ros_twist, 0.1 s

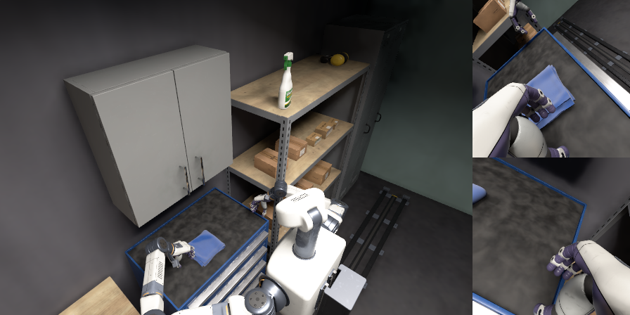R 471 -300 75, -7 27 -96, 100 3 -7, 51, tips 15 14 125, 21 80 126, 4 80 126, -12 80 122, -27 82 109. L 531 190 102, 0 0 -100, 5 100 0, 53, tips 15 -13 124, 21 -81 126, 4 -81 125, -13 -80 122, -27 -83 109. Base. Camera -165 576 1252, 55 -60 -59, -75 -66 -2

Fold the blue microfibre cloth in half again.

right_twist: {linear: {x: 0.000, y: 0.000, z: 0.000}, angular: {x: 0.00, y: 0.00, z: 0.00}}
right_gripper: {position: 0.051}
right_thumb: {thumb_x: 0.000, thumb_y: 0.000, thumb_z: 0.000}
right_index: {index_x: 0.000, index_y: 0.000, index_z: 0.000}
right_middle: {middle_x: 0.000, middle_y: 0.000, middle_z: 0.000}
right_ring: {ring_x: 0.000, ring_y: 0.000, ring_z: 0.000}
right_little: {little_x: 0.000, little_y: 0.000, little_z: 0.000}
left_twist: {linear: {x: 0.004, y: -0.052, z: -0.034}, angular: {x: -0.16, y: 0.01, z: 0.00}}
left_gripper: {position: 0.051}
left_thumb: {thumb_x: -0.001, thumb_y: -0.026, thumb_z: -0.001}
left_index: {index_x: 0.003, index_y: 0.016, index_z: 0.003}
left_middle: {middle_x: 0.000, middle_y: 0.012, middle_z: 0.002}
left_ring: {ring_x: 0.000, ring_y: 0.016, ring_z: 0.000}
left_little: {little_x: 0.000, little_y: 0.016, little_z: 0.000}
cmd_vel: {linear: {x: 0.000, y: 0.000}, angular: {z: 0.00}}
